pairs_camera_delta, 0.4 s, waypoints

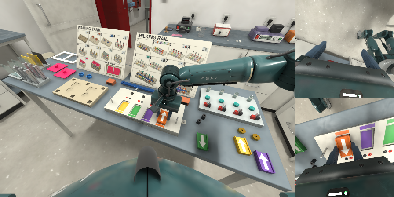R 71 77 517, 0 70 71, -93 -27 26, 39. L -472 113 265, 0 71 71, 98 14 -13, 110. Base. Head 0 45. Camera 474, 0 -70 -71

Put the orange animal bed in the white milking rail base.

R: position x=-2 y=+2 z=+1 rotation rx=+0.1 ry=+0.4 rz=-0.1 grip=-10 | L: position x=+1 y=-1 z=+0 rotation rx=+0.2 ry=+0.3 rz=+0.3 | base forward=+0 left=+0 turn_left=+0.0
